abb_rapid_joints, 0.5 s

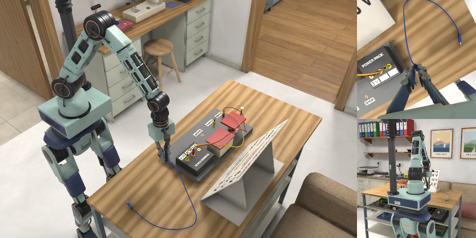R joints -24 29 -13 113 4 33 27, 501 90 126, 12 -4 -99, -30 -95 1, 11. Torso joints 439. Base. Camera 1144 -631 1201, -46 59 -66, 78 62 1
MoveAbsJ [-23.9,29.1,-13.0,112.5,4.2,32.8,26.6], vmax, fine, tool0;
g_MoveTo 10.8;
Set_torso [438.7];
Set_base [0.0,0.0,0.0];

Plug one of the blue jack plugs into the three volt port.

MoveAbsJ [-66.4,33.5,-34.4,117.3,-29.4,18.6,84.7], vmax, fine, tool0;
g_MoveTo 0.0;
